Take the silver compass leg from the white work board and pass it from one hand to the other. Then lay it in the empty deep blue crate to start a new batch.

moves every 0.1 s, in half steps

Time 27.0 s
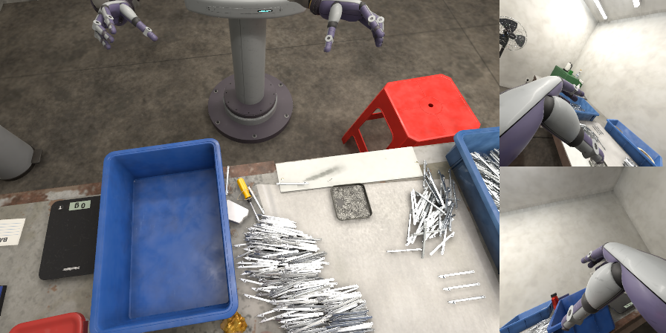C564 R420627407564517425445442440106t516488636i528615637m505616638r482616634 L564628400506525403404528501105t517512636i528385637m505384638r482384634

hold
R503504492501500504500
R507512476504500513500
R513522459507500524500
R517530446507498530500
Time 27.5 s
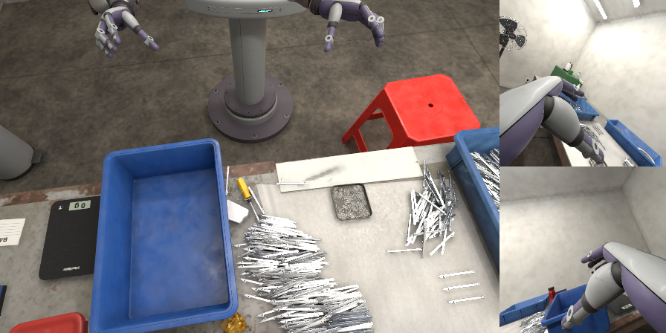C564 R422631400561527426453438438106t516488636i528615637m506616638r482616634 L564628400506525403404528501105t517512636i528385637m506384638r482384634

R518534436507498533500
R520538429509498534500
R523540426509500537500
R524542425506500537500m500499500
R524542422506498537500t500505501i500495501m500495500r500495500
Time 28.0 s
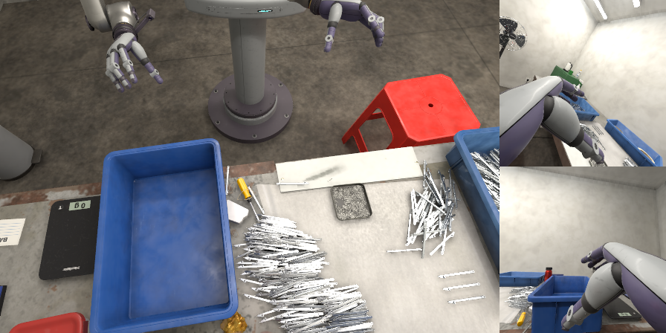C564 R427643380550551430476430432106t516488636i528615637m505615638r482616634 L564628400506525403404528501105t517512636i528385637m506384638r482384634

R525542421506498537500
R528542421504500538500t500508501i499494500m500495500r501490500
R528542421503500537500t500506500i500495500m500495500r500495500
R527540425504500535500t500510500i499491500m500490500r501492500
R524538431504500533500t500503500i500498500m500498500r500496500
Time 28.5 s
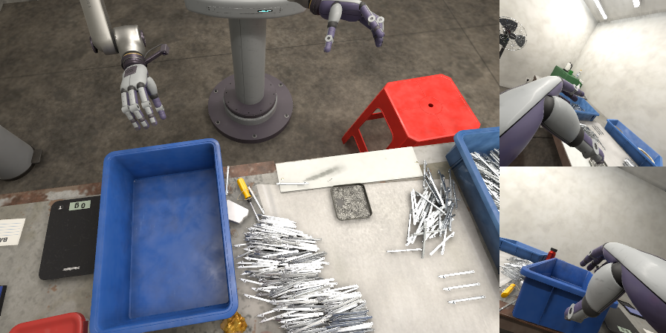C564 R434655359530568434501430429086t517501637i527603638m505604638r483604634 L564628400506525403404528501105t517512636i528385637m506384638r482384634

R520532443504500527500t500514501i499492501m500495500r500495500
R516524456504500521500t500503500i500497500m500496500r500497500
R511514472503500514500t500502500i499492500m500490500r500495500
R503504489t500500499i499493499m500495500r500495500
Ri500498500m500495500r500495500
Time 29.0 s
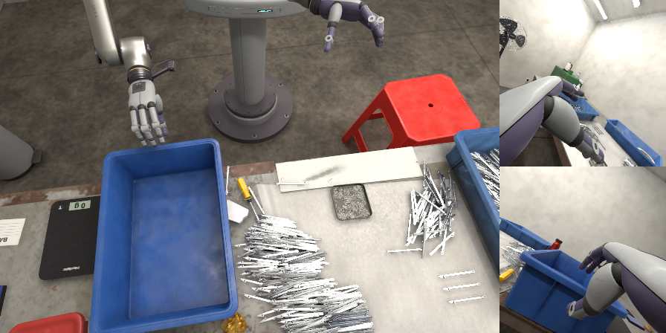C564 R436660350521574436510433427072t517507637i526594638m506596638r484597634 L564628400506525403404528501105t517512636i528385637m505384638r482384634

Rt500503500i500497500m500496500r500495500
Rt500504500i500497500m500498500
Rt501519499i499488499m500495499
Rt502534494i498480497m500490498 Lm500501500
Rt502537492i498480497m500487498 Lm500519500r501510502
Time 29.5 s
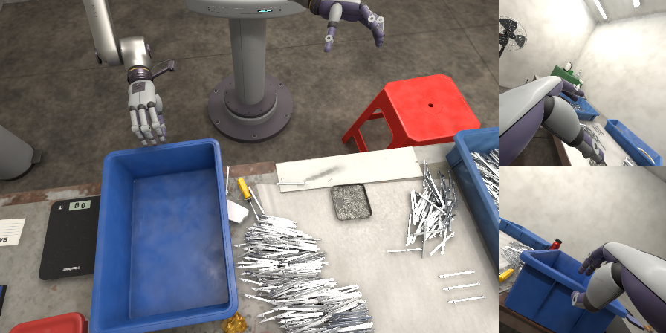C564 R436660350521574436510433427032t518534634i525578637m505587637r484593634 L564628400506525403404528501105t517512636i528385637m505386638r482384634

Rt502523494 Lm500542495r504541499
Rt501508497i500496499m500496499 Lm500564476r506569479
Rt500499500 Li500501500m500558461r505567459
Lm500534468r503539464
Lr501514480
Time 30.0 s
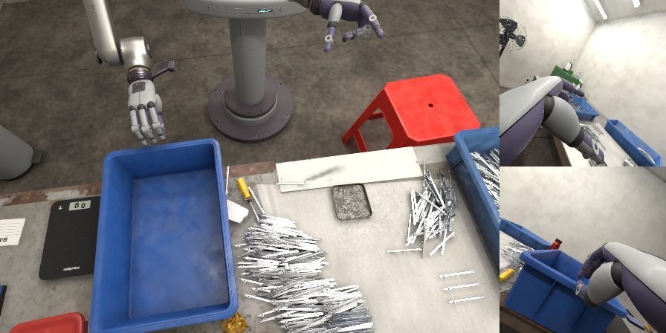C564 R436660351521573436510433427012t519546630i524570635m505580635r484593634 L564628400506525403404528501072t517512636i528386637m505462601r489465598

Rt500500501 Lm500503495r500505490
Rt500501500 Lr500503492
Rt497475506i501511503m500501502r501489500 Lr500502494
Rt497470506i501516503m500507502r501494500
Rt498469504i502519502m500512502r500503500
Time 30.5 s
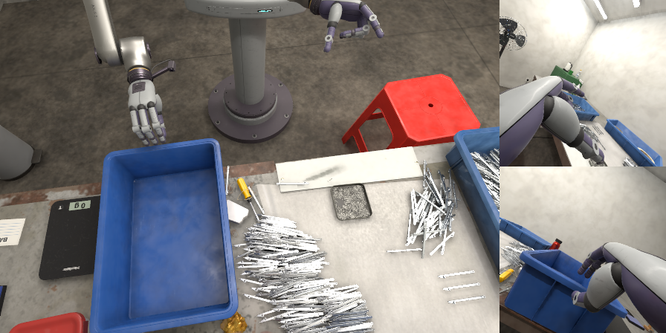C564 R436660351521573436510433427045t516522636i525583638m506585637r485586634 L564628400506525403404528501071t517512636i528386637m506464599r489469589

R503508494t500492501i500504500m500501501r500498500 L499502493504502499500t500499500i500504501
R504520484t500495500i500503500m500503500r500502500 L494508483511504497500t500493502i499510503m500500498r500500498
R507530476t500503500i500496500m500496500r500496500 L491514469518506496500t500498501i500505501m500500499r500500499
R507536470 L489520458527510493500t500495501i500502500
R507534470t500506500i500495500m500495500r500495500 L486522452531512491500t500495500i500500499m500500501r500500501
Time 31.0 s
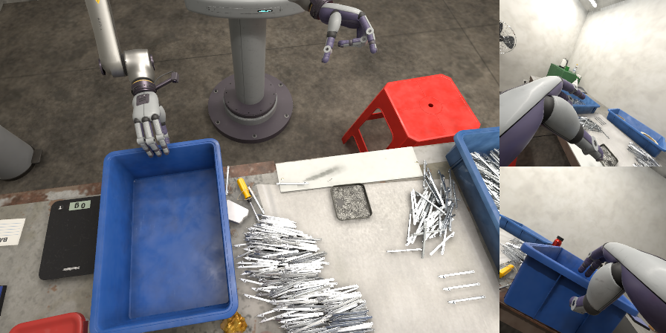C564 R437667345521574436510433427051t516518637i526585638m505585638r485586634 L562633392502540408406531512063t517508637i528393639m505464598r489469588

R507528476i500495500m500495500r500494500 L484524448533512493500t500497500i500502499
R507518484499502501500t500504500i500495500m500495500r500494500 L484526445533514493500t500494499i500503499
Rt500504500i500495500m500495500r501494500 L484526448531516491500t500498499i500504500
Rt500504500i500495500m500495500r501494500 L483526446531516491500t500493500i500506500
Rt500504500i500495500m500495500r501494500 L484526445531516491500i500506500
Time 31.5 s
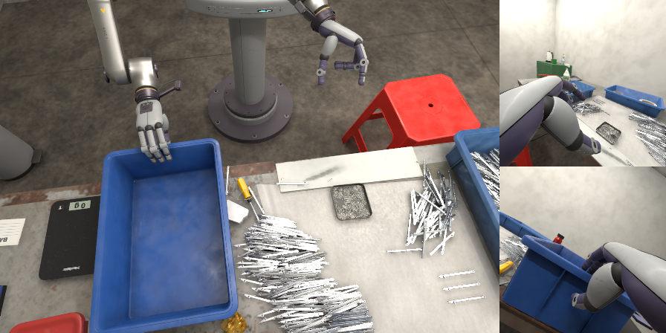C564 R438670342520573435510433427036t517524637i525577638m506577638r486576634 L557641377495565425411532533051t517499637i527399638m506464599r489469588

Rt500504500i500495500m500495500r501494500 L484528445530518490500t500492499i499510495
Rt500504500i500495500m500495500r501494500 L486530446528520491500t500496500i500506499
Rt500504500i500495500m500495500r501494500 L484532448528520491500t500495497i500507490
Rt500505500i500495500m500495500r501494500 L484532448527520490500t500494491i500505490
R499500504t500505500i500495500m500495500r501494500 L483534446525522491500t500489482i500504490
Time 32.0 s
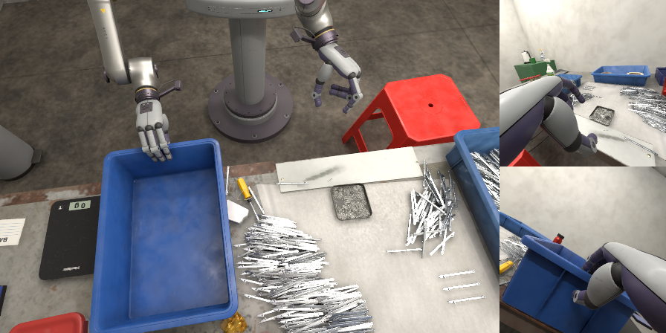C564 R438670342520573435510433427022t517531637i524569638m505569638r487566634 L552651363491584446423528557034t517488631i526411627m506464599r489469588

R497500517t500505500i500495500m500495500r501494500 L483536446525522491500t500494487i500504490
R494500528t500505500i500499500m500495500r500497500 L483534449521524490500t500496490i500505490
R493502535t500505500m500495500r500500499 L483534452518524490500t500495495i500505491
R493502535t500505500i500501499m500495500 L484534453517524491500t500495496i500505495
R494500531t500505500m500495500 L483534455514524491500t500495497i500505498
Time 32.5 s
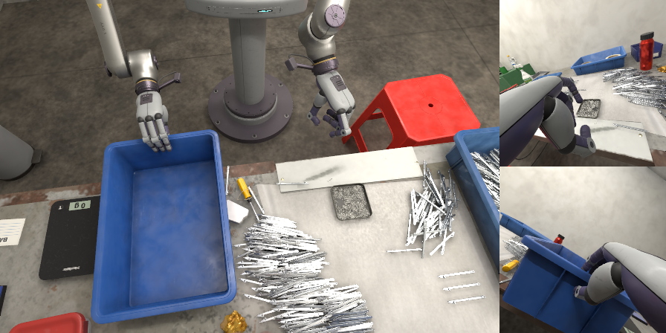C564 R437670350520573435510433427011t517538637i524570638m506561638r487565634 L547660350489593465440522577020t517478616i526419615m505464599r489469588

R497500520t500494500i500502500m500510500r499508500 L484534456514524491500t500496498i499509499
R499500507t500486500i501508500m500519500r499510499 L484534456511522492500t500496498i500505500
Rt500481500i501515500m500523499r499515499 L487536459508522492500t500492498i500505500
Rt500482499i502517499m500517499r499514500 L487536462508522492500t500496498i500505500
Rt500489500i501510500m500509500r499513501 L487536462508522492500t500497499i500505500
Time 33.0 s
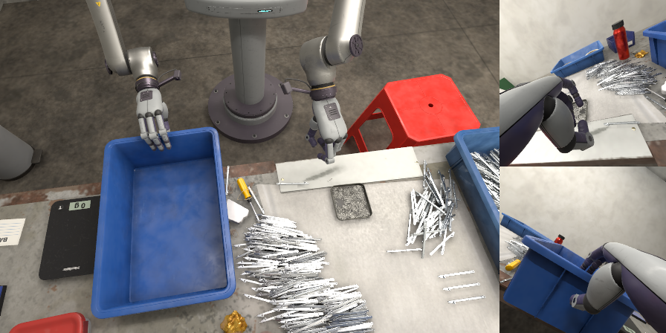C564 R437670352520573435510433427052t517518637i526587638m505586637r485583633 L543670339492597477460518590008t517470613i525428614m505464599r489469588

L487536465507522493500t500498500i500504500
R499492504t500499500i500499500r500503500 L489536466506522494500t500497500
R496480516t500497500i500503500m500504500r500504500 L490536467506524494500t500499500
R492466525t500496500r500504500 L490534470503522494500t500498499i500504498m500501498r500501498
R490458530t500492500i501508500m500508500r499508500 L491532475501520496500t500499500i500500499m500499500r500500499
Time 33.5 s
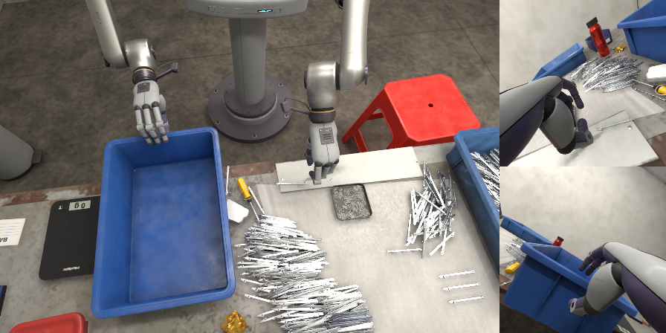C564 R435665356520573435510432427062t517512637i526591638m505591638r485591634 L540679331495599484481515597002t517467613i525433613m505464598r489470587

R490458530t500496500i500503500m500503500r500504500 L490528479500518497500i500499500m500500501r500499500
R490462527t500493500i501507500m500507500r499507500 L494522483500514497500m500500501r500499501
R493474518t500494500 L496514490499510499500r500500501
Rr500504500
R500498500r500502500 L499502499
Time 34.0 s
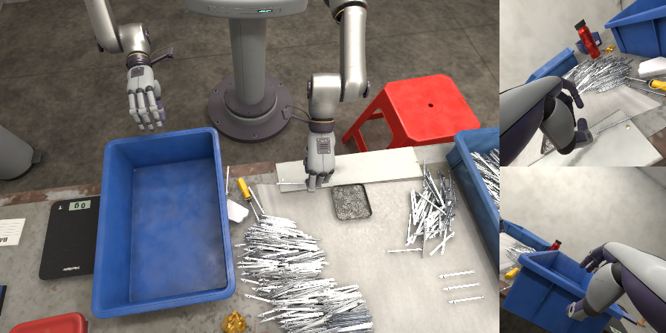C564 R434658361520573435510433427079t517504637i527599638m505599638r484599634 L539683328495599484491515598003t517467613i525431614m506464599r489469588

hold
hold
hold
hold
L493518501501500499500
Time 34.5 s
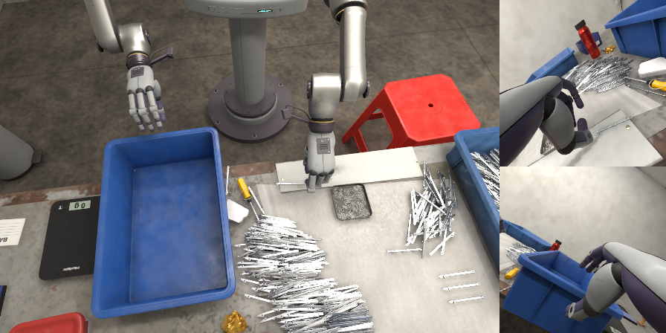C564 R434658361520573435510433427079t517503637i527599638m506599638r484600634 L539683327495599484491515598003t517467613i525431614m505464599r489469588

L484536504
L479552507503500497500
L479558507503502497500
L486558503
L496550501
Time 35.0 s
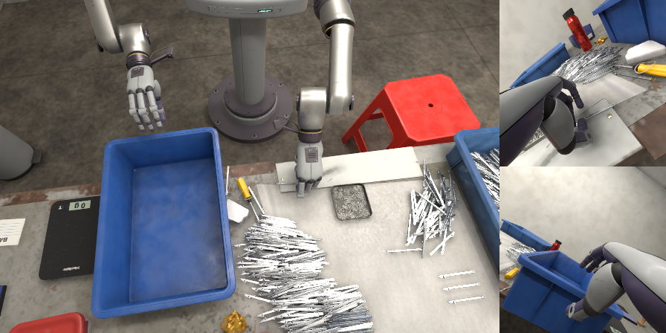C564 R434658361520573435510433427079t517503637i527599638m506599638r484600634 L535698329496599487492513599003t517467613i525431614m506464599r489469588

L500536500
L500522500
L499524501501500499500
hold
hold
